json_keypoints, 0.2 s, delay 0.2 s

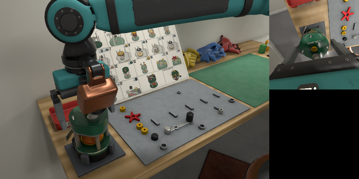R 805 318 116, 0 0 -100, -66 -75 0, 110. Camera 579 667 409, 26 -83 -49, -96 -29 -2
{"arm": {"points": [805.4, 317.9, 236.3, 847.5, 367.1, 116.2, 762.5, 269.2, 116.4]}}

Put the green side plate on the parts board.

{"arm": {"points": [805.6, 318.2, 236.4, 840.4, 359.0, 116.2, 769.6, 277.5, 116.5]}}
